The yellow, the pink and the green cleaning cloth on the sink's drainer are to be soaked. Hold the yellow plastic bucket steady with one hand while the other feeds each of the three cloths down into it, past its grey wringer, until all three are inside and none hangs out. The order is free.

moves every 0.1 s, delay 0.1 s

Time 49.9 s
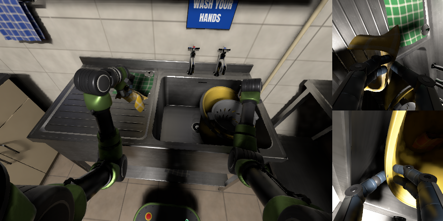C552 R614662406505591540410522462008t500492645i512518646m488517646e571639298 L457613374504589546549458576000t500513644i512498646m488493645e444648298

hold
L499499499
hold
hold
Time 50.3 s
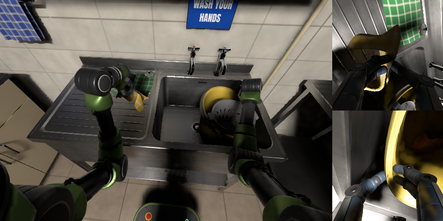C552 R614662406505591540410522462008t500492645i512518646m488517646e571639298 L457612374505588547549457576000t500513644i512498646m488493645e445649298

hold
L506500501500502500500
L515500504499503499500
L530500508497505498500
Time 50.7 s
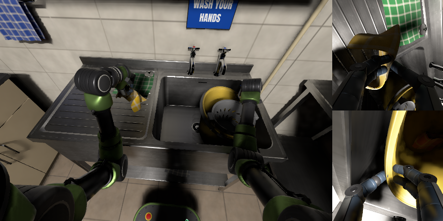C552 R614662406505591540410522462008t500492645i512518646m488517646e571639298 L458612374505588546550458576000t500513644i512498646m488493645e445648298

L544499512496507497500
L555499516495509496500
L561498518495511495500
L563499518495512495500
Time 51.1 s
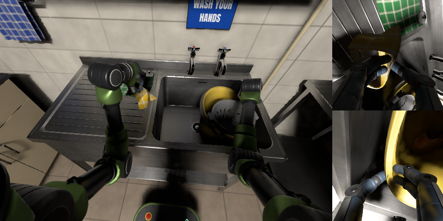C552 R614662406505591540410522462008t500492645i512518646m488517646e571639298 L476612379513591540556460573000t500513644i512498646m488493645e452645303

L564499518495512494500
L565499519495511494500
L566499519496511493500
L566499519496511494500
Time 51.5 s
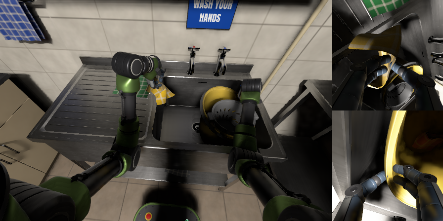C552 R614662406505591540410522462008t500492645i512518646m488517646e571639298 L495612385522592533562461568000t500513644i512498646m488493645e460639309

L566498519497511494500
L565498519497510494500
L564499518498508494500
L564500517499506495500
